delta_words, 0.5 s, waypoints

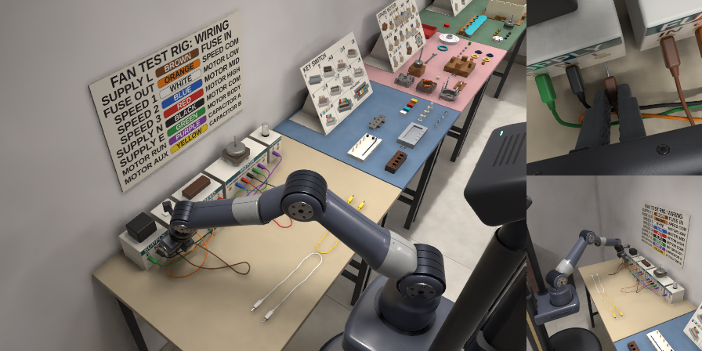R -273 1051 800, -30 93 23, 61 0 79, 11. Base. Camera 1906, 0 68 73, 100 0 0

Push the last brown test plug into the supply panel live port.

R left 16 up 2 away 12 tipaway 0 close 11 B500500500
